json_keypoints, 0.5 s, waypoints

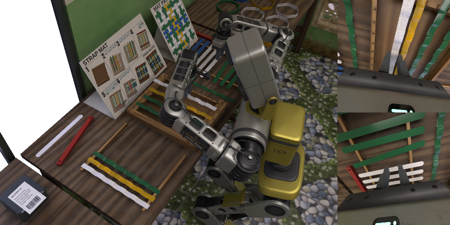R 275 -442 88, 0 0 -100, 26 97 0, 25. L 353 -146 86, 0 1 -100, 26 96 1, 18. Base. Camera 83 900 1206, 21 -62 -76, -95 -32 0
{"right": {"points": [274.4, -442.2, 207.8, 268.8, -463.7, 87.8, 280.2, -420.6, 87.9]}, "left": {"points": [353.2, -147.0, 206.4, 358.4, -127.7, 86.5, 348.3, -164.6, 86.2]}, "base": [0.0, 0.0, 0.000]}

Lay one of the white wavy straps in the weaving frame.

{"right": {"points": [274.4, -442.2, 207.4, 268.7, -463.6, 87.4, 280.1, -420.5, 87.5]}, "left": {"points": [349.1, -164.9, 186.0, 353.9, -148.4, 66.1, 345.1, -180.7, 66.0]}}
